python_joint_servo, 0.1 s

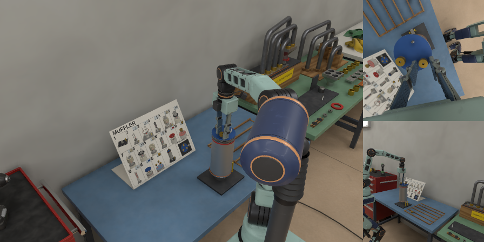R joints 57 8 30 98 -4 74 -105, 401 -212 314, 0 0 -100, -98 19 0, 33. Torso joints 278. Base. Camera -304 685 1144, 60 -56 -57, -68 -73 0
arm.servo_j([0.994, 0.144, 0.530, 1.718, -0.078, 1.294, -1.831])
arm.gripper.move(0.033)
torso.move(0.278)
base.move(0.000, 0.000, 0.000)

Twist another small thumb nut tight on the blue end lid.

arm.servo_j([1.020, 0.142, 0.558, 1.723, -0.086, 1.289, -2.288])
